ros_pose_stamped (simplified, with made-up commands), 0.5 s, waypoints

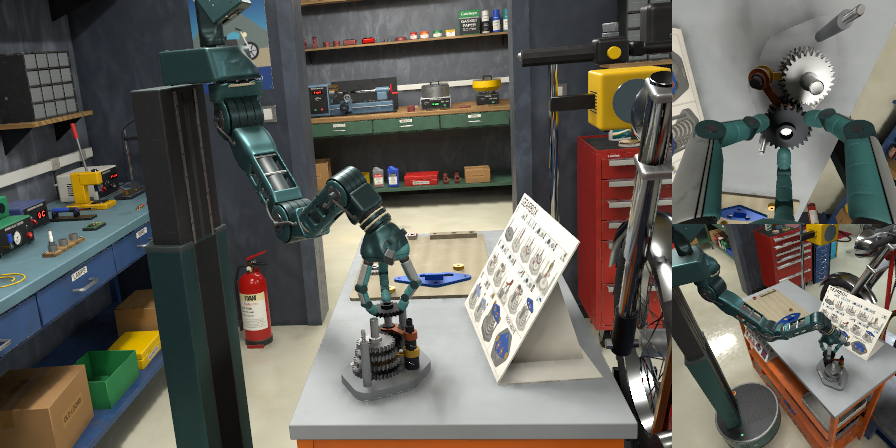R 543 -321 135, 0 0 -100, -99 11 0, 50, tips 0 -28 150, 31 18 152, -31 18 152. Base. Camera 972 -1595 633, -37 90 -24, 93 36 -9
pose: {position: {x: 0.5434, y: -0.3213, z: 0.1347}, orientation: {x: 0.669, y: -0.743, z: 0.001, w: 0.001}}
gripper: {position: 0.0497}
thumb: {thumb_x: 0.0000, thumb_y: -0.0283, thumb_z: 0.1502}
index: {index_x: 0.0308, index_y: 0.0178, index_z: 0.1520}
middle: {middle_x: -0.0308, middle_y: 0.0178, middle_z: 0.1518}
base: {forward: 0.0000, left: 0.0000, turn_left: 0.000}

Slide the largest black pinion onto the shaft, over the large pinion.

pose: {position: {x: 0.5417, y: -0.3209, z: 0.1095}, orientation: {x: 0.669, y: -0.743, z: 0.001, w: 0.001}}
gripper: {position: 0.0346}
thumb: {thumb_x: 0.0000, thumb_y: -0.0107, thumb_z: 0.1427}
index: {index_x: 0.0020, index_y: 0.0009, index_z: 0.1381}
middle: {middle_x: -0.0028, middle_y: 0.0015, middle_z: 0.1382}
base: {forward: -0.0001, left: 0.0000, turn_left: 0.000}
